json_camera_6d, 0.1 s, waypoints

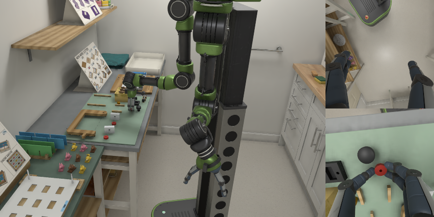R -198 -1 1983, -4 90 43, -10 42 -90, 19, tips 0 -18 145, 12 19 146, -12 17 147. L 160 291 1149, -4 86 51, 88 27 -38, 126, tips 0 75 145, 12 -74 147, -12 -74 147. Base. Camera 949, 3 -89 -46
{"right": {"position": [-0.198, -0.001, 1.983], "rotation": [0.995, 0.075, -0.073, -0.098, 0.424, -0.900], "gripper": 0.019, "thumb": [0.000, -0.018, 0.145], "index": [0.012, 0.019, 0.146], "middle": [-0.012, 0.017, 0.147]}, "left": {"position": [0.160, 0.291, 1.149], "rotation": [0.466, -0.437, 0.769, 0.884, 0.266, -0.384], "gripper": 0.126, "thumb": [0.000, 0.075, 0.145], "index": [0.012, -0.074, 0.147], "middle": [-0.012, -0.074, 0.147]}, "base": [0.000, 0.000, 0.000]}

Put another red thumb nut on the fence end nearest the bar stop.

{"right": {"position": [-0.197, -0.044, 1.961], "rotation": [0.993, 0.080, -0.082, -0.108, 0.424, -0.899], "gripper": 0.004, "thumb": [0.000, -0.011, 0.143], "index": [0.012, 0.012, 0.144], "middle": [-0.012, 0.010, 0.145]}, "left": {"position": [0.160, 0.291, 1.149], "rotation": [0.466, -0.438, 0.769, 0.884, 0.267, -0.383], "gripper": 0.126, "thumb": [0.000, 0.075, 0.145], "index": [0.012, -0.074, 0.147], "middle": [-0.012, -0.074, 0.147]}, "base": [0.000, 0.000, 0.001]}
